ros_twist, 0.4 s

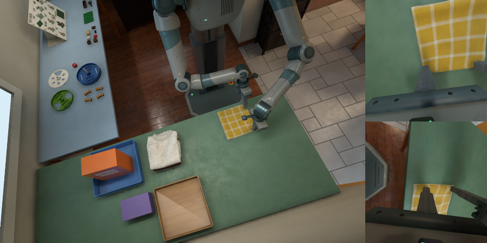R 439 80 32, 43 3 -90, 90 5 43, 0. L 591 84 15, 4 0 -100, -100 -3 -4, 0. Base. Camera 949 -268 1244, -40 -5 -91, 24 96 -16

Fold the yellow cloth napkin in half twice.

right_twist: {linear: {x: 0.001, y: 0.001, z: -0.020}, angular: {x: 0.00, y: 0.00, z: 0.00}}
right_gripper: {position: 0.000}
left_twist: {linear: {x: 0.000, y: 0.000, z: -0.002}, angular: {x: 0.00, y: 0.00, z: 0.00}}
left_gripper: {position: 0.000}
cmd_vel: {linear: {x: 0.000, y: 0.000}, angular: {z: 0.000}}
